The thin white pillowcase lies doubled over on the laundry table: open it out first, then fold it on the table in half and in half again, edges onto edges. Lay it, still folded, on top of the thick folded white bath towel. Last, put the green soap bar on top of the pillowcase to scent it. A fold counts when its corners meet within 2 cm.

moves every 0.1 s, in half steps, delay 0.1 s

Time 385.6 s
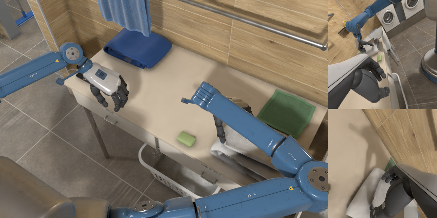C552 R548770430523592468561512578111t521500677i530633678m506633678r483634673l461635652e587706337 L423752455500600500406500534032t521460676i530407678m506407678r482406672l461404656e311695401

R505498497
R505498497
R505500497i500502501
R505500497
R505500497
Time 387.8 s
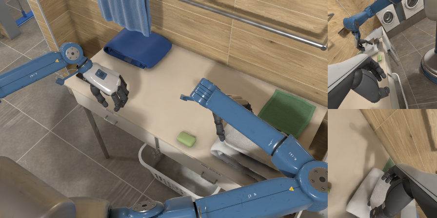C552 R545765429522592468561513578111t521500677i530633678m506633678r483634673l461635652e587707338 L423752455500600500406500534032t521460676i530407678m506407678r482406672l461404656e311695401

hold
hold
hold
R507502508496500493500
R513508518491500489500
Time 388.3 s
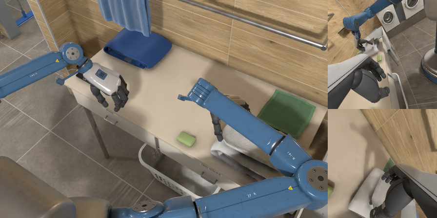C552 R546764430524591466561513578111t521500677i530633678m506633678r483634673l461635652e586710340 L423752454500600501406500534032t521460676i530407678m506407678r482406672l461404656e311695401

R516512523490500487500
R516514523492500486500
R513516513495500491500
R508516505
R504508500
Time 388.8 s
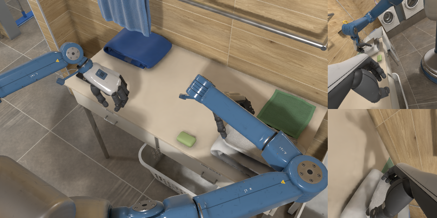C552 R550769435531586460563513577111t521500677i530633678m506633678r483634673l461635652e584718348 L423752455500600500406500534032t521460676i530407678m506407678r482406672l461404656e311695401

hold
hold
hold
R499500498
R498502497
R498504497
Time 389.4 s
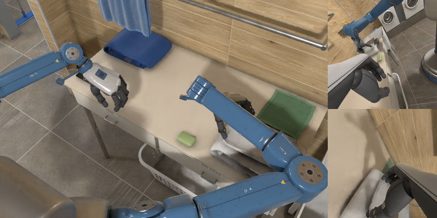C552 R550770435531587461563512577111t521500677i529633678m506633678r483634673l461635652e584718347 L423752455500600500406500534032t521460676i530407678m506407678r482406672l461404656e311695401

hold
hold
R501498497i501500501
hold
hold
R500500496i501501500
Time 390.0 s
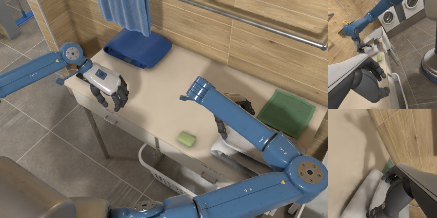C552 R550770435531587461563512577111t521500677i529632679m506633678r483634673l461635652e584718347 L423752455500600500406500534032t521460676i530407678m506407678r482406672l461404656e311695401

R502500496
R505500497
R505500497
R505500497i501501499
R505500497
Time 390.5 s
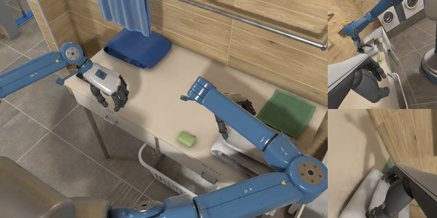C552 R551770435531587461562512577111t521500677i530632678m506633678r483634673l461635652e585717346 L423752455500600500406500534032t521460676i530407678m506407678r482406672l461404656e311695401

R505500497i500502499
R505500497
R503498498
Ri500502500
R499500498
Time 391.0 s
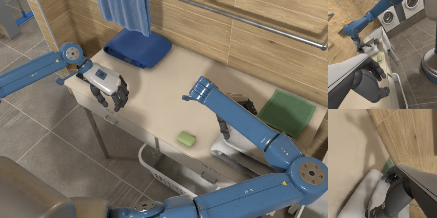C552 R553770435531587461563512577111t521500677i530633678m506633678r483634673l461635652e585716346 L423752455500600500406500534032t521460676i530407678m506407678r482406672l461404656e311695401

hold
hold
R498482497
R496468493501500502500
R486464488510498508500
R475466478520498514500i500499500
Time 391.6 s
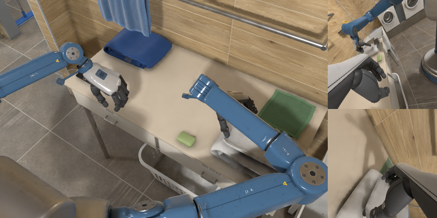C552 R551766434529588464562511578112t521500677i530634678m506633678r483634673l461635652e586713343 L423753455500600500406500534032t521460676i530407678m506407678r482406672l461404656e311695401

R470468469526498520500
R467472468528498523500
R465474469528498523500
R466476471528498523500
R471480475522498522500
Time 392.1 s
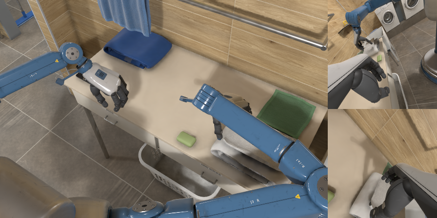C552 R542759428513598488558502581112t521500677i530633678m506633678r483634673l461635652e588692322 L422752455500600500406500534032t521460676i530407678m506407678r482406672l461404656e310695401

R479484480516498516500
R488490488511500510500
hold
R498498497
hold
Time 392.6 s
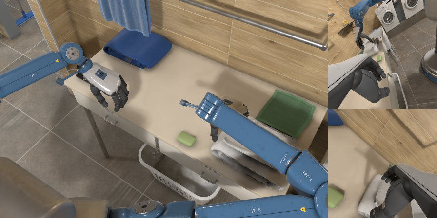C552 R539758426506600496558500582112t521500677i530633678m506633678r483634673l461635652e587686313 L423752455500600500406500534032t521460676i530407678m506407678r482406672l461404656e311695401

R495496499i500497501m500498500r500499500l500499501
R473500502t500504500i500493501m500495500r500495500l500496502
R449506505503500501500t500507500i500490500m500492500r500492500l500493503
R425512507504500502500t500510500i500490500m500490500r500490500l500492503
R410514509504498502500t500510500i500491500m500489500r500489500l501491502
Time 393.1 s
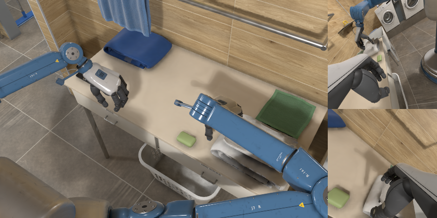C552 R529759428504600498558499581096t521507677i530623678m506625678r483626673l461628655e588692322 L423752455500600501406500534032t521460676i530407678m506407678r482406672l461404656e311695401

R404514511504498502500t500510500i500496500m500495500r500490500l500491500
R404518511503500505500t500508500i500496500m500495500r500495500
R410532509502500503500t500502500i500496500m500496500r500497500l499500498
R421550508502498503500t500502500l500502499
R444564503t500504500m500499500l500499500
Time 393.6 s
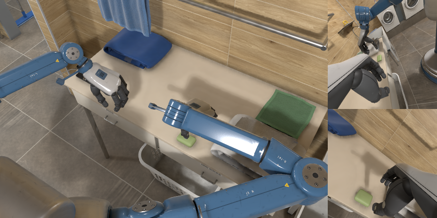C552 R505767432501600502558498582078t521516677i530615678m506615678r483616673l461620655e584718348 L423752455500600500406500534032t521460676i530407678m506407678r482406672l461404656e311695401

R467568499500500500500t500500499m500499500
R484558496t500500499
R491542496t500499500
R495520499
hold
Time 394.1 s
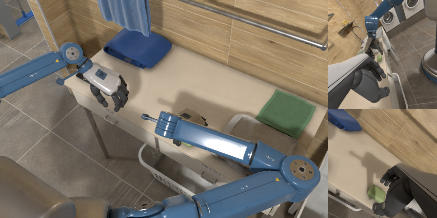C552 R500781432501600501558498582076t521518677i530615678m506615678r483616673l461618655e582726352 L423752455500600501406500534032t521460676i530407678m506407678r482406672l461404656e311695401

Rt500501500
hold
R499500498
R499510498
R499522498
R499526498
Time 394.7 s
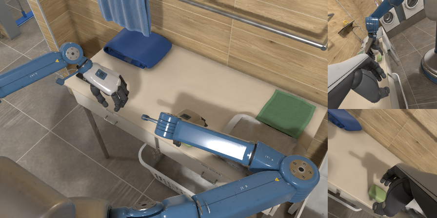C552 R500783432501600501558498582075t522518677i530615678m506615678r483616673l461618655e582726352 L423752455500600500406500534032t521460676i530407678m506407678r482406672l461404656e311695401

R500522500
R499512498
hold
hold
hold
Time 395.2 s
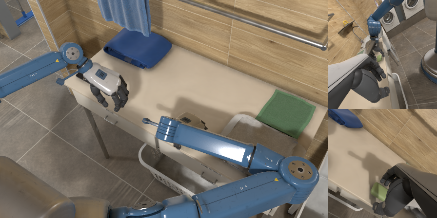C552 R500787432501600501558498582075t522518677i530615678m506615678r483616673l461618655e582727352 L423752455500600500406500534032t521460676i530407678m506407678r482406672l461404656e311695401

R499498498
R499502498
R499506498
R499506498
R499504498
R499504498
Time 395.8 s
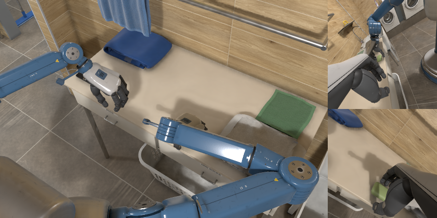C552 R500789432501600501558498582075t522518677i530615678m506615678r483616673l461618655e582728351 L423752455500600500406500534032t521460676i530407678m506407678r482406672l461404656e311695401

R498506497
R498506497
R498496497
R499496498
hold
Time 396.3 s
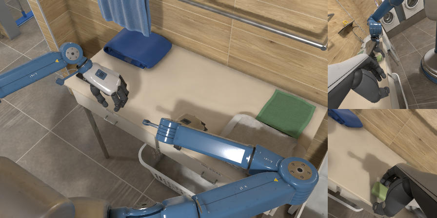C552 R500789432501600502558498582075t521519677i530615678m506614678r483616673l461618655e582728351 L423752455500600500406500534032t521460676i530407678m506407678r482406672l461404656e311695401

hold
hold
hold
R498494497t500503500i500496500m500496500r500496500l500496500
R498492497t500505500i500495500m500495500r500495500l500495500
Ri500495500m500495500r500495500l500495500
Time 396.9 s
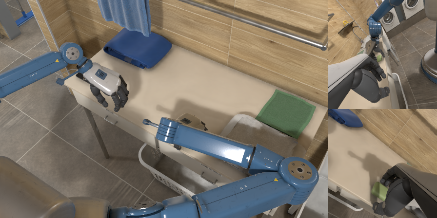C552 R500789432501600501558498582071t522520677i530613678m506612678r483614673l461616655e582728351 L423752455500600500406500534032t521460676i530407678m506407678r482406672l461404656e311695401

Rt500504500i500494500m500495500r500495500l500495500
Rt500504500i500494500m500495500r500495500l500495500
Rt500504500i500494500m500495500r500495500l500495500
Rt500504500i500494500m500495500r500495500l500495500
Rt500504500i500494500m500495500r500495500l500495500
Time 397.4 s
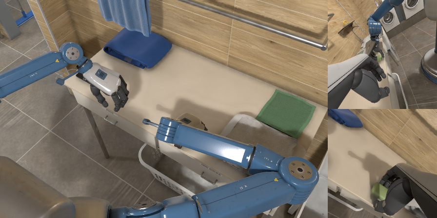C552 R500789432501600501558498582056t522526677i530604678m506604678r483606673l461608655e582728351 L423752455500600500406500534032t521460676i530407678m506407678r482406672l461404656e311695401

Rt500504500i500493500m500495500r500495500l500495500
Rt499504500i500493500m500495500r499495500l500495500
Rt499500500i500499500m500499500r499495500l500495500
Rt500506499i500496499m500499499r500493500l500494500
Rt501513498i500494498m500499499r500498499
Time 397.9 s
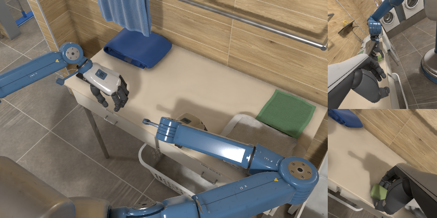C552 R500789432501600501558498582050t521527677i530598679m506599678r482599673l461600655e582728351 L423752455500600500406500534032t521460676i530407678m506407678r482406672l461404656e311695401

Rt501518497i500492498m500497499r501498499
Rr500498499
Ri499490498m500496499r500498500l500498500
hold
hold
R501476497i500490498r501497499
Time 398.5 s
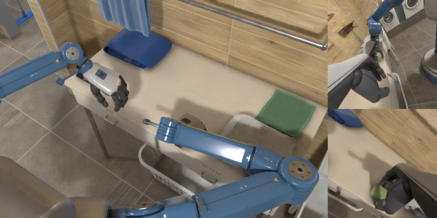C552 R500789432501600501558498582047t522530677i529598678m506599678r482598673l461595655e582728351 L423752455500600500406500534032t521460676i530407678m506407678r482406672l461404656e311695401

R502452499
R503426498
R505410497
R510396497
R518392494
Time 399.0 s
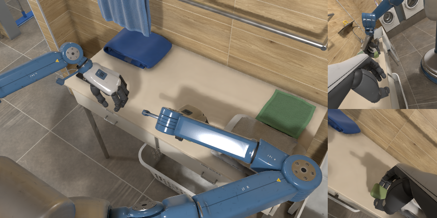C552 R502769432501600502558498582047t522530677i530598678m506598678r483598673l461595655e583722351 L423752455500600500406500534032t521460676i530407678m506407678r482406672l461404656e311695401

R542404489
R566426482
R576456475e528396390
R576478475e518408387
R579490476e511436389
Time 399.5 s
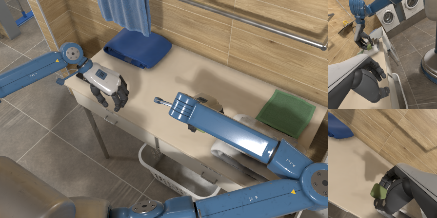C552 R519753428501600501557498582047t522530677i530598678m506598678r483598673l461595655e588700329 L423752454500600500406500534032t521460676i530407678m506407678r482406672l461404656e311695401

R588494476e503442384
R599496471e494440378
R606494467e487442377
R608492466
R609494468
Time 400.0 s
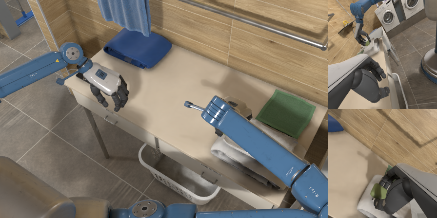C552 R546753421501600501557499582047t522530677i530598678m506598678r483598673l461595655e585684296 L423752455500600500406500534032t521460676i530407678m506407678r482406672l461404656e311695401

R607496469t499517497r500499500
R607500469
R601512470
R576536478
R546558487e502510492
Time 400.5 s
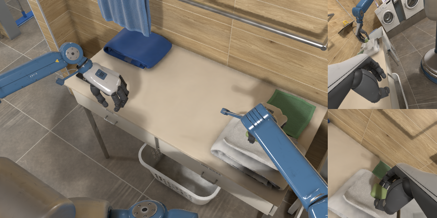C552 R572757414500600501557499582047t521530677i530598678m506599678r482599673l461595655e579678278 L423752455500600501406500534032t521460676i530407678m506407678r482406672l461404656e311695401

R522558494
R510542497
R501520495
hold
R498496497
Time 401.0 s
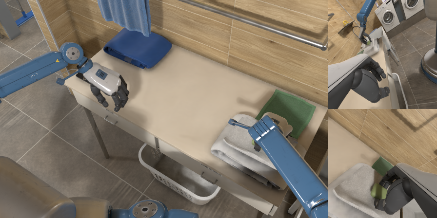C552 R576767413501600501558498582047t521530677i530598678m506598678r482599673l461595655e580679278 L423752455500600500406500534032t521460676i530407678m506407678r482406672l461404656e311695401

hold
hold
hold
hold
R499496498
hold
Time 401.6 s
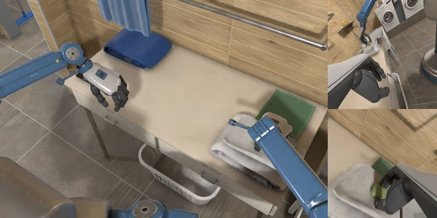C552 R576767413501600501558498582047t521530677i530598678m506598678r482599673l461595655e580679278 L423752455500600500406500534032t521460676i530407678m506407678r482406672l461404656e311695401

hold
R499498498
R499500498
R499504498
R498504497
R498504497
R498504497
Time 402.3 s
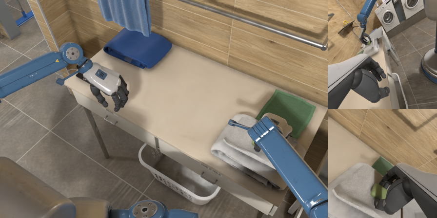C552 R576768413501600501558498582047t521530677i530598678m506598678r482599673l461595655e580680279 L423752455500600500406500534032t521460676i530407678m506407678r482406672l461404656e311695401

R497506499
R499506498t501517497i500489498m500495499r500497499
R498504497
R498504497
R498504497
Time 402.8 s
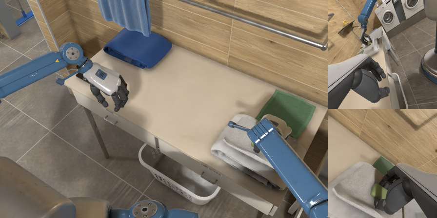C552 R576771413501600501558498582047t522529677i530597679m506598678r482598673l461595655e580680279 L423752455500600500406500534032t521460676i530407678m506407678r482406672l461404656e311695401

R498496497
hold
hold
hold
hold
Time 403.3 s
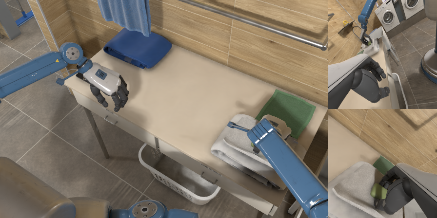C552 R576771413501600501558498582047t522529677i530597679m506598678r482598673l461594655e580680279 L423752455500600500406500534032t521460676i530407678m506407678r482406672l461404656e311695401

hold
Rt501518497m500495499l500499500
Rt500512498i499495499m500499500r500502500l500504501
Rt500501499i500506499m500508500r500506500l500513501
Rt499492500i500513500m500509500r501507500l500519500
Rt500489500i500515499m500510500r500513500l501517499
Rm500509500
Rt500496500i500504500
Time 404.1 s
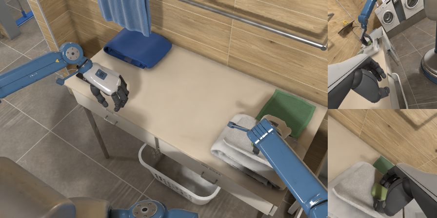C552 R576771413501600501558498582070t521521677i530613678m506610678r482612673l461616655e580680279 L423752455500600500406500534032t521460676i530407678m506407678r482406672l461404656e311695401

Rl500501500
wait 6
R499496498
R499482498
R498464497
R497442495
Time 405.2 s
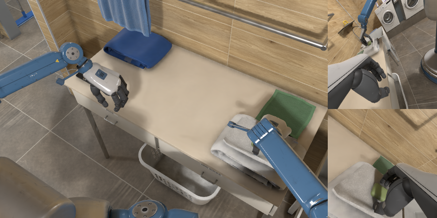C552 R576769413501600501558498582072t521520677i530613678m506613678r482614673l461617655e580679278 L423752455500600500406500534032t521460676i530407678m506407678r482406672l461404656e311695401

R494426494
R483418482
R470416469e485486471
R458420457e484490461
R450428448
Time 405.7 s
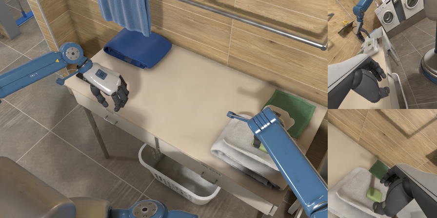C552 R572749409502600502558497581072t521520677i530613678m506613678r482614673l461617655e575675270 L423752455500600500406500534032t521460676i530407678m506407678r482406672l461404656e311695401

R448438447
R451446453
R461456463
R471468471
R483482482
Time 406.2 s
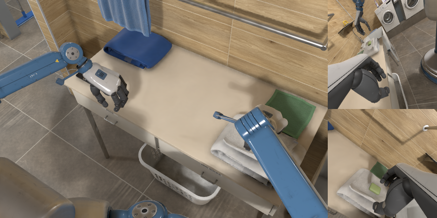C552 R560734397502600502558497581072t521520677i530613678m506613678r482614673l461617655e569672260 L423752455500600500406500534032t521460676i530407678m506407678r482406672l461404656e311695401

hold
hold
hold
R522508501497500499500
R546520503493500500500
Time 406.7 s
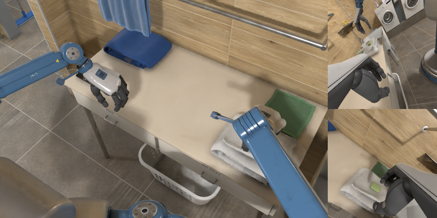C552 R559733396501600501558498582072t521520677i530613678m506613678r482614673l461617655e569671260 L423752455500600500406500534032t521460676i530407678m506407678r482406672l461404656e311695401

R564532506491500501500
R574538507490500499500
R579540507489500497500e518506534
R579540507489502497500
R579540507489502497500
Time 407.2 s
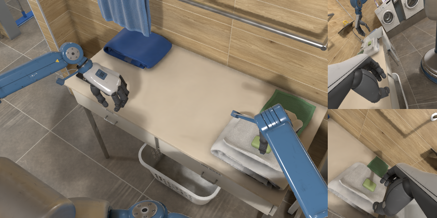C552 R578743397501600491557507582072t521520677i530613678m506613678r482614673l461617655e572672266 L423752455500600501406500534032t521460676i530407678m506407678r482406672l461404656e311695401

R579540507489502497500
R577542508489500497500
R572548508491500496500
R552556509492502495500
R528560509
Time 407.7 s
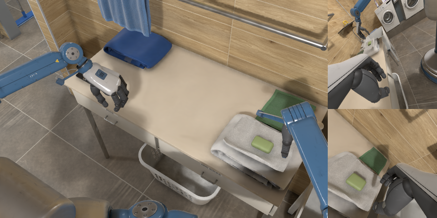C552 R599756399501598480558516580072t521520677i530613678m506613678r482614673l461617655e577673276 L423752455500600501406500534032t521460676i530407678m506407678r482406672l461404656e311695401

R514552508
R505536504e512518516
R500516500
hold
hold
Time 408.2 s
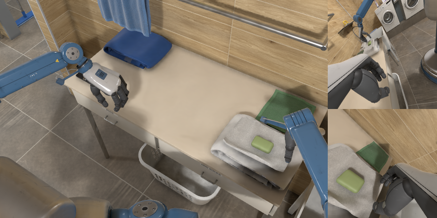C552 R603767401502598479559516579072t521520677i530613678m506613678r482614673l461617655e579676279 L423752455500600501406500534032t521460676i530407678m506407678r482406672l461404656e310695401

hold
R501502502
R504504507
R505504509
R507502508
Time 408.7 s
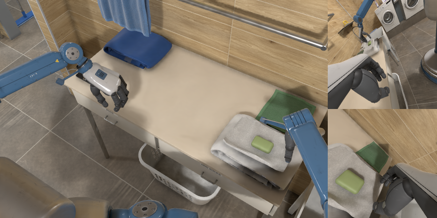C552 R603768402502598479559516579072t521520677i530613678m506613678r482614673l461617655e580676281 L423752455500600500406500534032t521460676i530407678m506407678r482406672l461404656e311695401

R507500508
R505498509
R504498507
R503500505
R502502503
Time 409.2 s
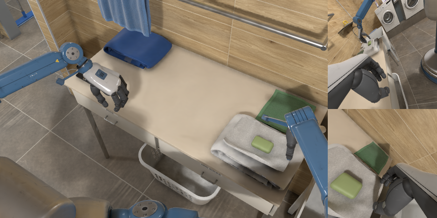C552 R605769405502598479559516579072t521520677i530613678m506613678r482614673l461617655e581677284 L423752455500600501406500534032t521460676i530407678m506407678r482406672l461404656e311695401

hold
R499498498
R499498498
hold
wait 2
R498480497i500502500
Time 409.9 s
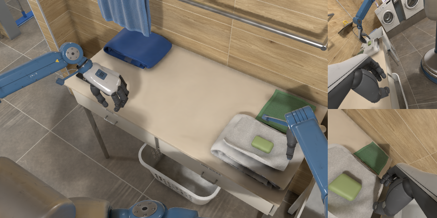C552 R606769406502598479559516579072t521520677i530612678m506613678r482614673l461617655e581677284 L423752455500600500406500534032t521460676i530407678m506407678r482406672l461404656e311695401

R498458497
R494436494
R484424489503500501500
R463422473508498502500i500499500
R442426458513498502500e475492435
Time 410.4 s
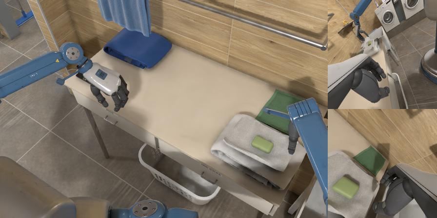C552 R602754404502598482558513580072t521520677i530614678m506613678r482614673l461617655e578674277 L423752455500600500406500534032t521460676i530407678m506407678r482406672l461404656e311695401

R429434447515500502500e469498425
R425442445516500504500
R428450450515498505500
R434456456512498504500
R448464464509500504500e485530455
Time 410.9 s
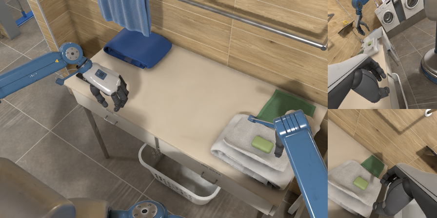C552 R583738391502600497557501582072t521520677i530613678m506613678r482614673l461617655e567674255 L422752455500600500406500534032t521460676i530407678m506407678r482406672l461404656e311696401

R462474471507500503500e500552469
R479486485e508538490
hold
hold
R496498498499500503500
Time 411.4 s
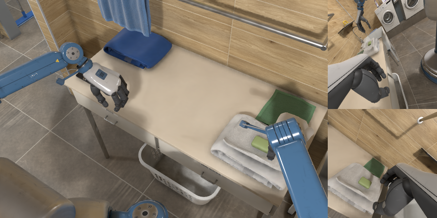C552 R578735388501600500557499582072t521520677i530613678m506613678r482614673l461617655e567681250 L423752455500600500406500534032t521460676i530407678m506407678r482406672l461404656e311695401

hold
hold
hold
hold
R499498498
hold
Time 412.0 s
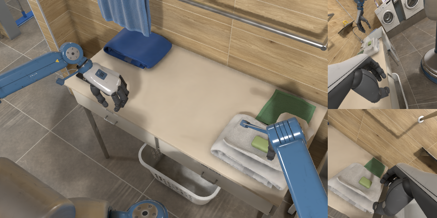C552 R578735388500600500557500582072t521520677i530613678m506613678r482614673l461617655e567681250 L423752455500600500406500534032t521460676i530407678m506407678r482406672l461404656e311695401

hold
hold
hold
hold
hold
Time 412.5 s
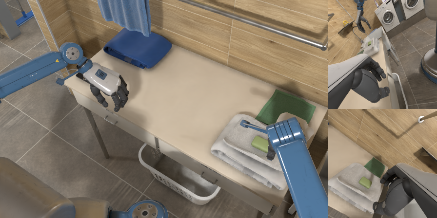C552 R578735388500600500557500582072t521520677i530613678m506613678r482614673l461617655e567681250 L423752455500600500406500534032t521460676i530407678m506407678r482406672l461404656e311695401

hold
hold
hold
hold
hold
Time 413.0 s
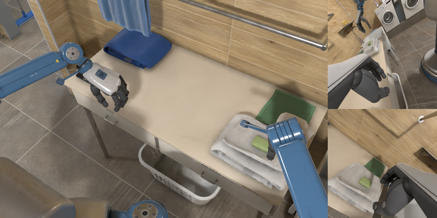C552 R578735388500600500557500582072t521520677i530613678m506613678r482614673l461617655e567681250 L423752455500600500406500534032t521460676i530407678m506407678r482406672l461404656e311695401

done
